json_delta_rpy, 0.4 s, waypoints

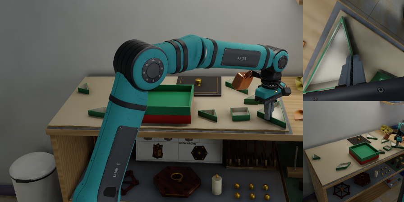R 745 -391 834, 0 0 -100, -88 47 0, 2. Camera -607 -612 1556, 80 42 -43, 43 -90 -6

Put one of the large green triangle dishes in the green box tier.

{"arm": {"position": {"x": 0.1, "y": -0.5, "z": 23.2}, "grip": 0.00}}
